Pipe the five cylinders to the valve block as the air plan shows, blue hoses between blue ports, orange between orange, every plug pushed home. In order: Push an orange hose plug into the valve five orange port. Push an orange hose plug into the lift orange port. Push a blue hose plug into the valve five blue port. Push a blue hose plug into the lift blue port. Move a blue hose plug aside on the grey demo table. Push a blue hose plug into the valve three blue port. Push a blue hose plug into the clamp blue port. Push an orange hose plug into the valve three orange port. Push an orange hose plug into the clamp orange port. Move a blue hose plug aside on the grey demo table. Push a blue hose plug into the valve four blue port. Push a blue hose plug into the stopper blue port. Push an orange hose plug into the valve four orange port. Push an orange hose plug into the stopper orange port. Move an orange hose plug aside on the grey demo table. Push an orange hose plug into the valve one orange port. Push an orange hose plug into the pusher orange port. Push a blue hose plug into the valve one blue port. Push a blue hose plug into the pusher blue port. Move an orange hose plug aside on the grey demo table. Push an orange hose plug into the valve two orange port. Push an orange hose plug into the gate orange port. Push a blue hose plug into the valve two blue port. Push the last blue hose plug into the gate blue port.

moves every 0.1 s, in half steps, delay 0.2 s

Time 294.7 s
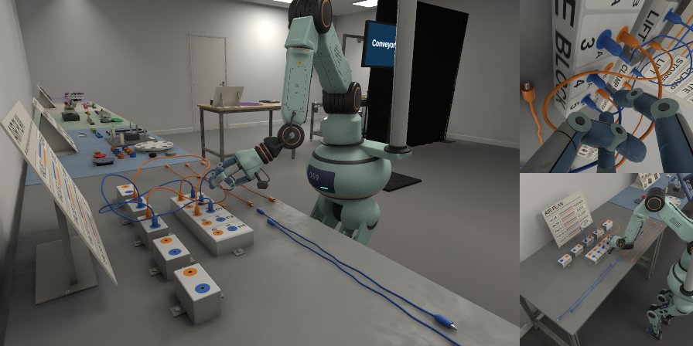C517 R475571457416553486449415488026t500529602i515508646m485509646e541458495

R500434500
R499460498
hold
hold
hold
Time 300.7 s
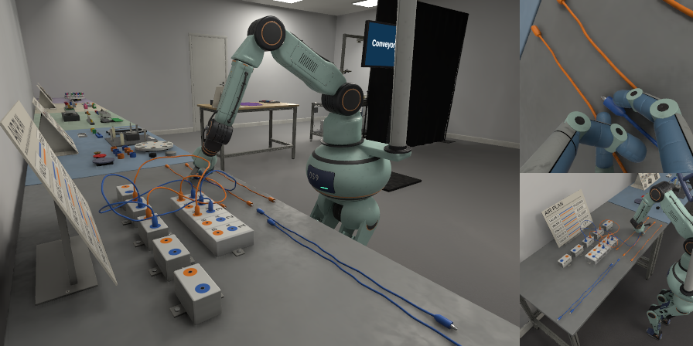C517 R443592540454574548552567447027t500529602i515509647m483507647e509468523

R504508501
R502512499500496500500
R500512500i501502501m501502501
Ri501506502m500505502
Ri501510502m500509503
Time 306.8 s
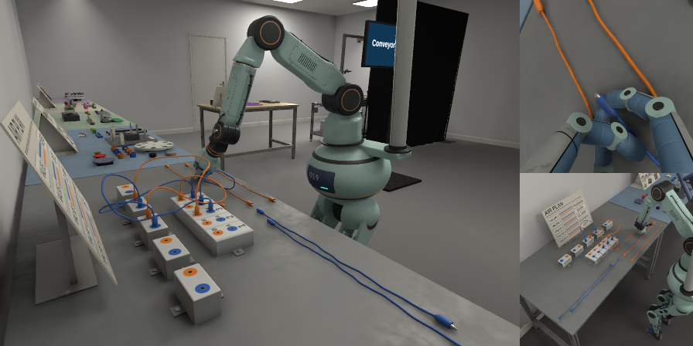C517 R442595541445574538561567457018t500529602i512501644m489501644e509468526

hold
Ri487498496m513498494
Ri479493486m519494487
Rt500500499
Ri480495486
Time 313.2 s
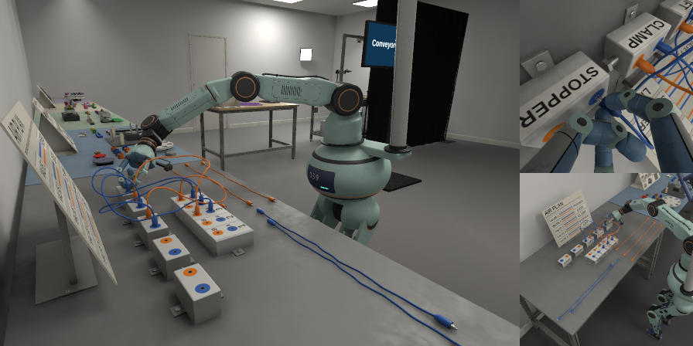C517 R407581472491556418494417444017t500528602i510502643m490501643e490509536

hold
R501504504
R503508508
R502512506
R501514504
R501516504
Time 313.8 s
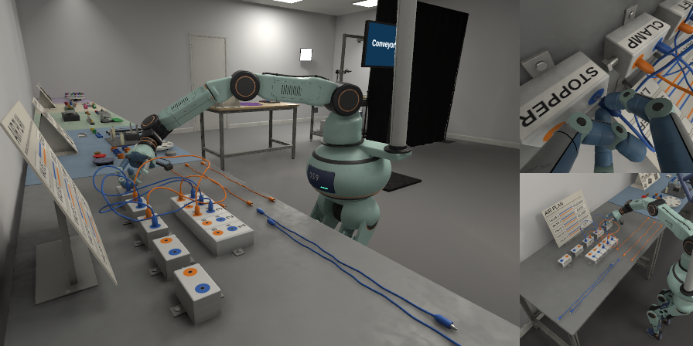C517 R407581472491556418494417444017t500529602i510501643m490501643e490508536

R501516502
R500508500
R500500500
R500500500
R500500500
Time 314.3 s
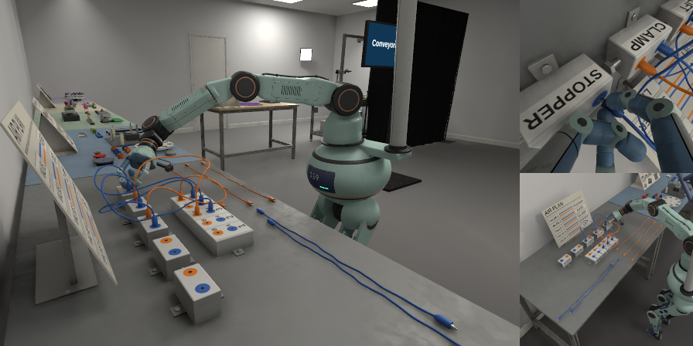C517 R408581473491556417494417445017t500528602i510502643m490503643e490509536

hold
hold
Ri500502497m500501497
Ri510506498m490506498
hold
Ri511506499m490506499
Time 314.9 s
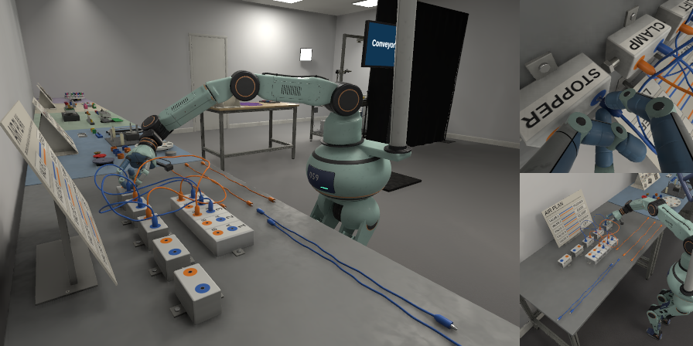C517 R408581472491556418494417444018t500529602i511501642m489502642e490508536

Ri502503503m497503503
Ri496501504m503501504
Rt500500499i493500503m506499503
Ri496500503m504500503
Rm502500502
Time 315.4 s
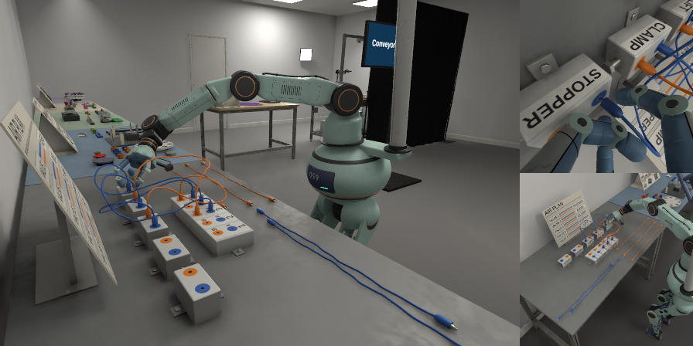C517 R408581473491556418494417444030t500529602i518508644m482509644e490508536

Rt500500501
Ri499500501m501500501
hold
R500498500
R500486500
R501476502
R501482502
hold
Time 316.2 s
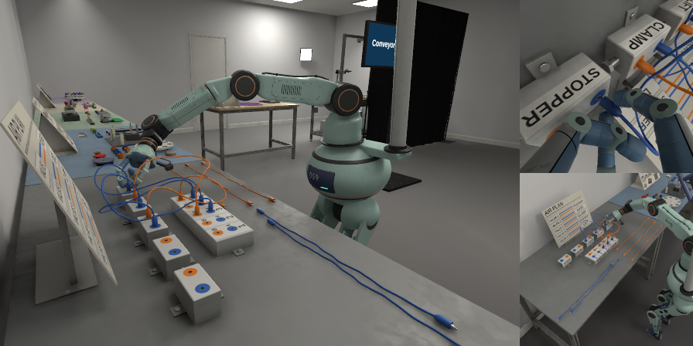C517 R407580473491556418494417444026t500529602i515508647m485509647e491508536

R500500500
hold
Ri490495499m508495500
Ri480489487m520489487
Ri480489487m520489487
Ri480490486m520490486
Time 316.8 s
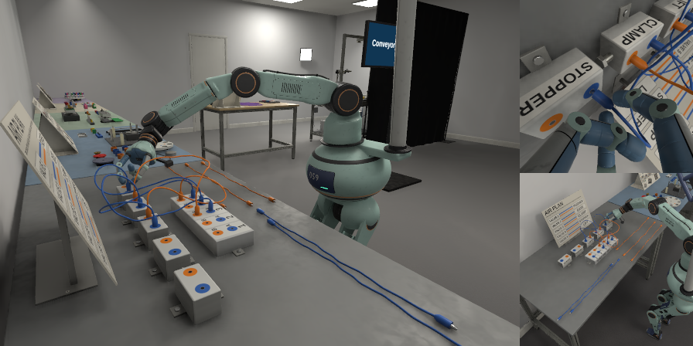C517 R408578473491556418494417444024t500529603i513507647m486508647e491505536

Ri479494485m521493485
Ri478496485m522495485
Rm522496486
Rt500500499i479496486
hold
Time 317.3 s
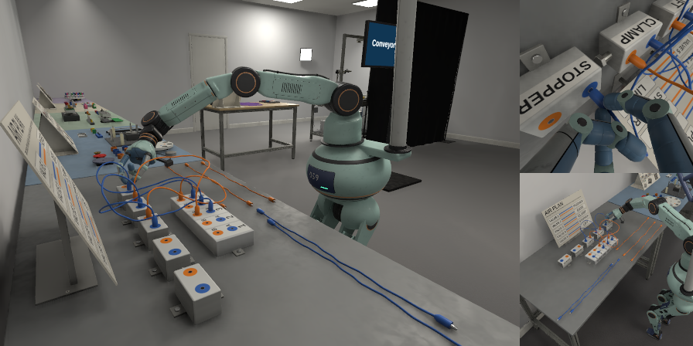C517 R408577473491556418494417444015t500529603i508500643m491501643e491505536

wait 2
R501504496
R500506494
R501514497
R500522500
R501528502
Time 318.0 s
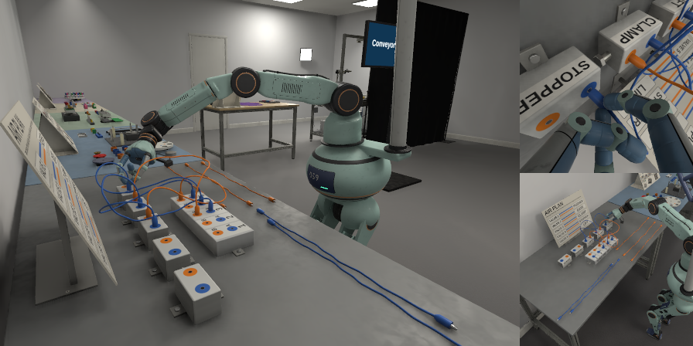C517 R407577472491556418494417444015t500529601i508501643m491501643e491506536

R501530502
R502530499
hold
R501512497
R501504496
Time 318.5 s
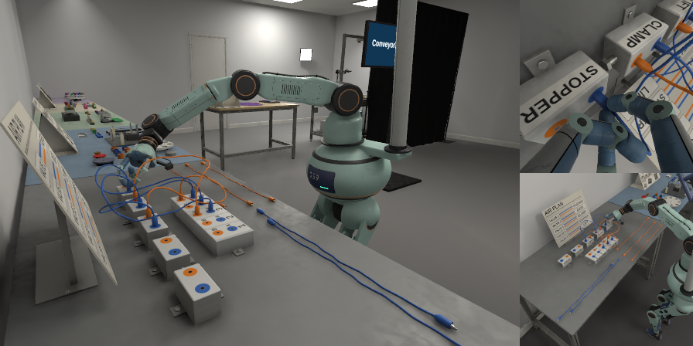C517 R408580473491555417494417445017t500529601i508505643m490506644e490508536

R501502496
hold
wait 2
Rt500500501i497501498m505500496
Rt500499500i510506499m490506499
hold
